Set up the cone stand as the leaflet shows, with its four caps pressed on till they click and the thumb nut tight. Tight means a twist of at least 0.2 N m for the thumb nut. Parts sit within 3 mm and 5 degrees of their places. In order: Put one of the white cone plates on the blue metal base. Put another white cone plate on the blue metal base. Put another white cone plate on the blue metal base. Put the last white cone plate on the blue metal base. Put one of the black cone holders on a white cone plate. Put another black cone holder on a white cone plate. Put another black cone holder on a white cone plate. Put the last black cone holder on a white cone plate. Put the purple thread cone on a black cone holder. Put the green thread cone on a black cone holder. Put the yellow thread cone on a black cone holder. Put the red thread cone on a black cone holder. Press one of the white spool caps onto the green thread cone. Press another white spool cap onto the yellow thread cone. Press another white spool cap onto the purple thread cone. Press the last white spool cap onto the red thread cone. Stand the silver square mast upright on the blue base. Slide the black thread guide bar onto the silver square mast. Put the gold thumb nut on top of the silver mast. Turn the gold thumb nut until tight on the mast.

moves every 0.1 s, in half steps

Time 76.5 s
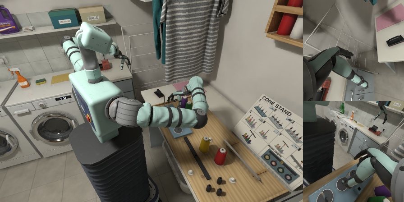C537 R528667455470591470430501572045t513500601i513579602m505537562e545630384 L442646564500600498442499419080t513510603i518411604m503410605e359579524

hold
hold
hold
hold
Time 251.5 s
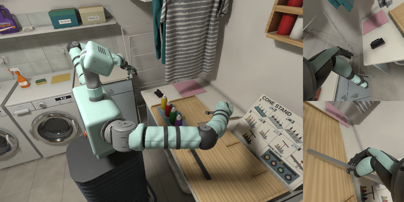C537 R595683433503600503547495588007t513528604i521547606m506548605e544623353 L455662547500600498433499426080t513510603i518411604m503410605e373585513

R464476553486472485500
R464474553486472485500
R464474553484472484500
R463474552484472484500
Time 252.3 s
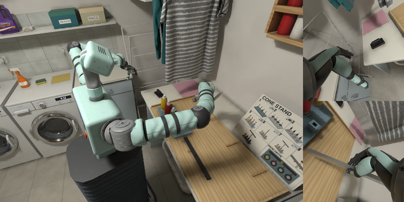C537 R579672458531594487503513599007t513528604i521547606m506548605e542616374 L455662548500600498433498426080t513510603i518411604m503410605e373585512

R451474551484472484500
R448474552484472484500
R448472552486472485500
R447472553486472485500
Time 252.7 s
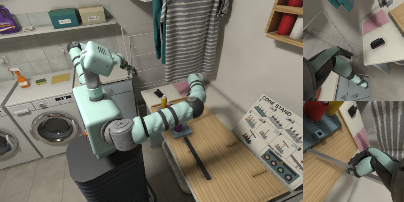C537 R569667470545588485484525595007t513528604i521547606m506548605e538613386 L455662548500600498433498426080t513510603i518411604m503410605e373585512

R443470555486472485500
R436470558486472485500e461482568
R433474563486472485500e452484571
R432482564489474485500
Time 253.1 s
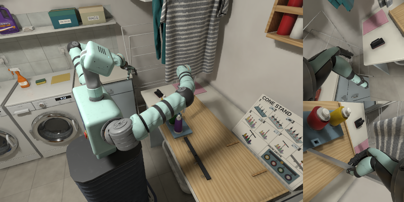C537 R557661484558580486467539586007t513528604i521547606m506548605e530609401 L455662548500600498433498426080t513510603i518411604m503410605e373585512

R443500548493482490500
R470524521496492495500
R492528501
R499512494
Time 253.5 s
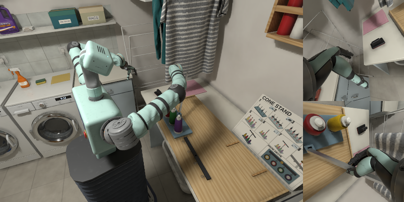C537 R550665491563577488462544582007t513528604i521547606m506548605e525612408 L455662548500600498433498426080t513510603i518411604m503410605e373585513

hold
R498496496
hold
hold
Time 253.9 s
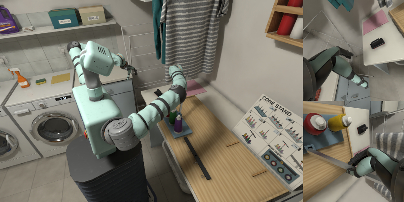C537 R550665491563577488462544582007t513528604i521547606m506548605e525612408 L455662547500600498433498426080t513510603i518411604m503410605e373585513

hold
R500498493
hold
hold
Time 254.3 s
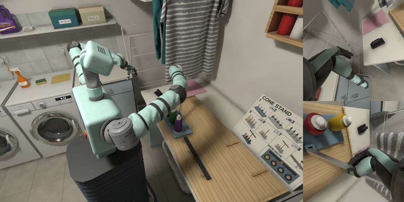C537 R550665490563577488462544582007t513528604i521547606m506548605e525612407 L455662548500600498433498426080t513510603i518411604m503410605e373585513

hold
hold
R500498497502502504500
R501502496503506507500
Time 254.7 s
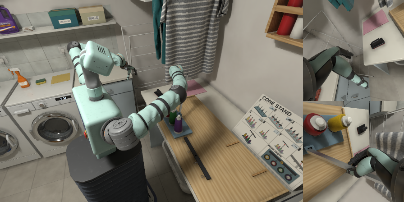C537 R550666490561578488463542583007t513528604i521547606m506548605e525612407 L455662548500600498433499426080t513510603i518411604m503410605e373585513

R501506496
R500508497502502501500
R500506497
R498504499
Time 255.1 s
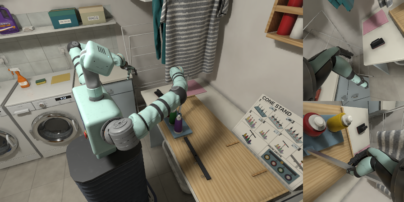C537 R550668490560579487464541584007t513528604i521547606m506548605e525614407 L455662548500600498433498426080t513510603i518411604m503410605e373585513

R500502503
R502502504
R504502505
R502502504
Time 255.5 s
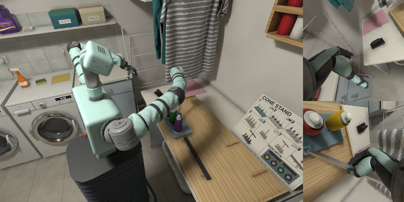C537 R551669492560579487463541583007t513528604i521547606m506548605e524616409 L455662548500600498433499426080t513510603i518411604m503410605e373585513

hold
R500496497
hold
hold
R497496493504500498500
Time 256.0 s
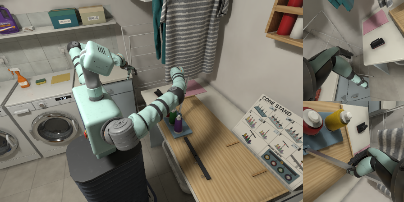C537 R551669492560579487464541584007t513528604i521547605m506548605e523616410 L455662548500600498433499426080t513510603i518411604m503410605e373585513

R496492492507500497500
R495488487509500494500
R493488483513500492500
R491488479515500493500
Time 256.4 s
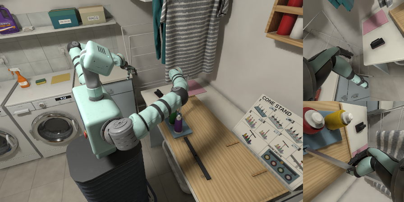C537 R550668491563577492465538586007t513528604i521547605m506548605e528613404 L455662548500600498433498426080t513510603i518411604m503410605e373585513

R489488477515500493500t503514495e520478468
R489486477516500492500e518476468
R489486477517500493500e518482468
R489488477516500494500e517490470
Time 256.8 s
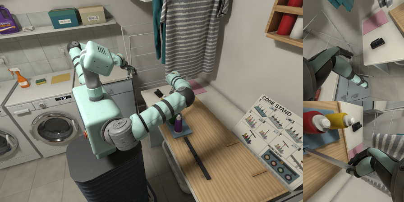C537 R548666487568573503467528590007t513528604i521547605m506548605e532608396 L455662548500600498433499426080t513510603i518411604m503410605e373585513

R489490477515500493500e515492469
R489490475517500490500e515494469
R485490472520500490500
R484492467521500491500
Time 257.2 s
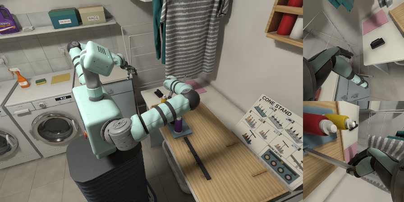C537 R546664482573567512469517593007t513528604i521547605m506548605e536607389 L455662548500600498433498426080t513510603i518411604m503410605e373585513

R482494463523500489500
R482496463524500487500
R484500464523500489500
R484502467521500491500
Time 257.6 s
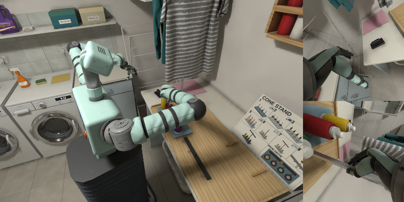C537 R542664475578558523469503595007t513528604i521547605m506548605e541613379 L455662548500600498433499426080t513510603i518411604m503410605e373585513

R485504472519500491500
R491502481
R496498492502500497500
hold
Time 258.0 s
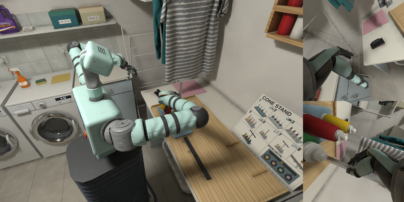C537 R541665472581552528469497595007t513528604i521547605m506548605e542619375 L455662548500600498433499426080t513510603i518411604m503410605e373585513

hold
R498506496
R497514493
R497518493
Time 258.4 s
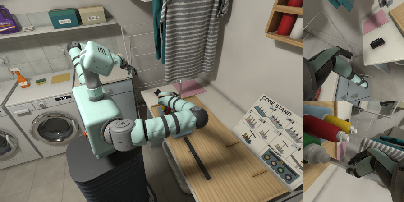C537 R540666472581552528469497595007t513528604i521547605m506548605e542620375 L455662548500600498433498426080t513510603i518411604m503410605e373585513

R496518495
R498514496
R501512496
R500510497
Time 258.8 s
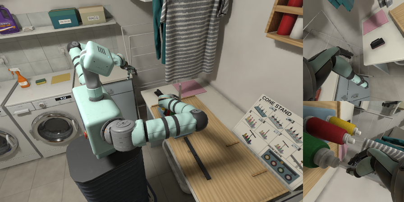C537 R540671471581552528469497595007t513528604i521547605m506548605e542623375 L455662548500600498433498426080t513510603i518411604m503410605e373585513

R500504497
R500500497
hold
hold
Rt501507498i499497499m499497499
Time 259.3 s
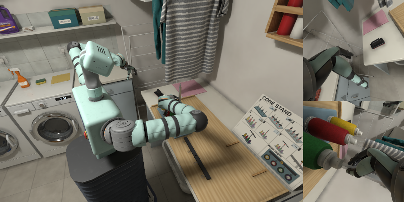C537 R540672471581552528469497595007t513528604i521547605m506548605e542624375 L455662548500600498433499426080t513510603i518411604m503410605e373585513

Rt501500500i500499500m500499500
Rt500499500i500501500m500501500
Rt500499500i500502500m500502500
Rt501499500i500503500m500503500
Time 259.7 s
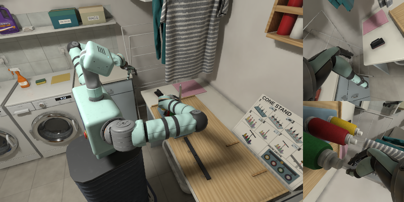C537 R540672471581552528469497595011t512525605i521548606m506549605e542624375 L455662548500600498433498426080t513510603i518411604m503410605e373585513

Rt501498500i500503500m500503500
Rt500492500i500510500m500509500
Rt500491500i500512500m500511500
Rt500494500
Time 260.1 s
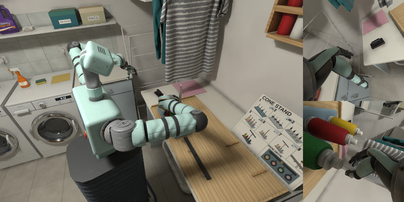C537 R540672471581552528469497595025t513519605i521557606m506557605e542624375 L455662548500600498433498426080t513510603i518411604m503410605e373585513

hold
hold
hold
R490490493
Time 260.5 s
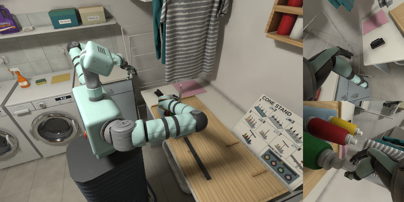C537 R540672471581552528469497595032t513517605i521562606m506562605e542624375 L455662548500600498433499426080t513510603i518411604m503410605e373585513

R474480489e499484504
R460470481
R452464468
R467470457502504504500
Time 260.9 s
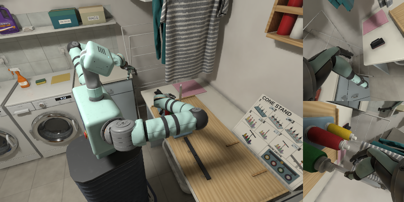C537 R532667467581552528469497595032t513517605i521562606m506562605e542621375 L455662548500600498433498426080t513510603i518411604m503410605e373585513

R499486450505514511500
R527502448507520515500
R545514454508524516500e507512456
R552518461509526519500
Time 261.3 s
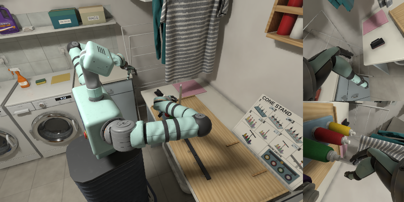C537 R536667457579559520483489598032t513517605i521562606m506562605e544622366 L455662547500600498433499426080t513510603i518411604m503410605e373585513

R553518464509528519500
R550516464509530519500
R547518465510530520500
R543518464510528520500
